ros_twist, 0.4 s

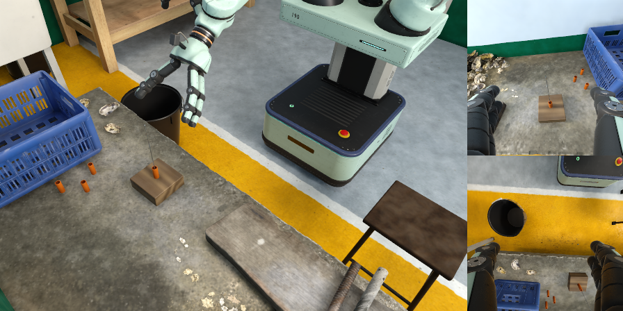R 599 -323 341, 0 0 -100, 0 100 0, 152, tips 0 -92 177, 15 90 178, -15 90 178. L 876 -97 264, 79 8 -60, 5 -100 -7, 152, tips 0 92 177, 15 -91 178, -15 -91 178. Camera 1272 483 806, -52 -45 -73, -67 74 2

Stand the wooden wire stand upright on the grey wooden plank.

right_twist: {linear: {x: -0.001, y: 0.001, z: -0.068}, angular: {x: 0.00, y: 0.00, z: 0.00}}
right_gripper: {position: 0.152}
right_thumb: {thumb_x: 0.000, thumb_y: 0.000, thumb_z: 0.000}
right_index: {index_x: 0.000, index_y: 0.000, index_z: 0.000}
right_middle: {middle_x: 0.000, middle_y: 0.000, middle_z: 0.000}
left_twist: {linear: {x: 0.001, y: 0.000, z: -0.070}, angular: {x: 0.00, y: 0.00, z: 0.00}}
left_gripper: {position: 0.152}
left_thumb: {thumb_x: 0.000, thumb_y: 0.000, thumb_z: 0.000}
left_index: {index_x: 0.000, index_y: 0.000, index_z: 0.000}
left_middle: {middle_x: 0.000, middle_y: 0.000, middle_z: 0.000}
